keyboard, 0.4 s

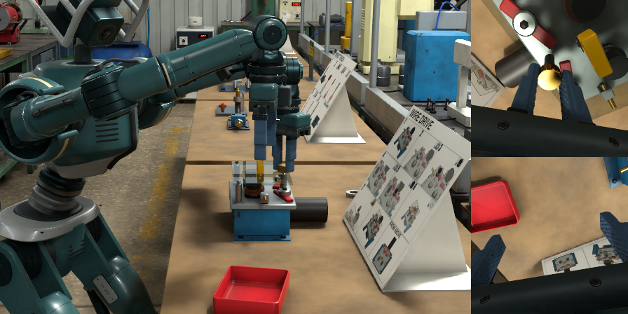R 58 318 1422, 0 100 0, 19 0 98, 110. L 110 419 1684, 0 100 0, -72 0 70, 25. Base. Camera 554, 0 23 97, 100 -1 0

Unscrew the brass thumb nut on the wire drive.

L> q50 x25
